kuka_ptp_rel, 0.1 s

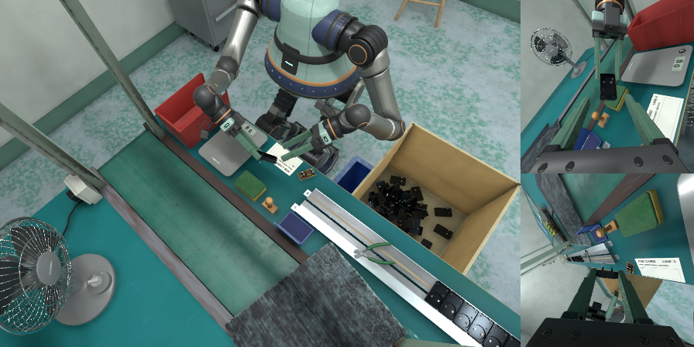R joints 58 -12 -29 68 -116 86 82, 494 171 155, -4 81 -58, -55 -50 -67, 39. L joints 4 37 20 136 -111 76 -42, 437 239 166, 74 -52 -43, -67 -54 -51, 66. Torso joints 206. Camera 789 553 964, -27 -36 -89, -68 73 -9

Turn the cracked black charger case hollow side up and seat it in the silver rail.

R: PTP_REL {A1 0.37, A2 -0.27, A3 0.33, A4 -1.10, A5 0.30, A6 0.08, A7 1.00}
R: GRIP(29.3)
L: PTP_REL {A1 -0.73, A2 -0.24, A3 0.38, A4 0.10, A5 0.04, A6 -0.93, A7 -2.32}
